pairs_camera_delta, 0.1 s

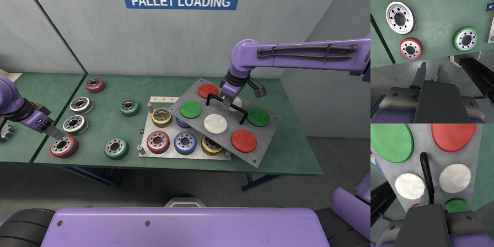R 167 -75 573, 0 54 84, 60 -67 43, 14. L -469 36 518, 0 54 84, 92 33 -21, 32. Base. Head 0 57. Camera 647, 0 -54 -84

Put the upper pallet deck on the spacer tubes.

R: position x=-56 y=+2 z=-9 rotation rx=+0.0 ry=-6.5 rz=-10.1 grip=-13 | L: position x=-1 y=+1 z=-1 rotation rx=+0.1 ry=+0.1 rz=+0.0 | base forward=+0 left=+0 turn_left=+0.0
